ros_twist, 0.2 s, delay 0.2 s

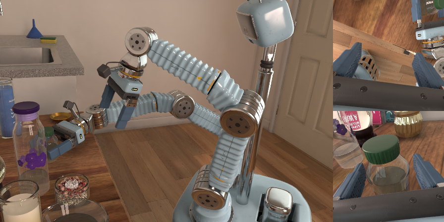R 543 442 823, 23 96 -18, 97 -23 0, 86. L 336 379 960, 33 10 -94, 82 -52 23, 94. Camera -99 1082 1303, 34 -87 -37, -92 -38 6

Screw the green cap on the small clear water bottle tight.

right_twist: {linear: {x: -0.003, y: -0.012, z: 0.001}, angular: {x: -0.03, y: 0.02, z: 0.00}}
right_gripper: {position: 0.094}
left_twist: {linear: {x: 0.000, y: 0.000, z: 0.000}, angular: {x: 0.00, y: 0.00, z: 0.00}}
left_gripper: {position: 0.094}
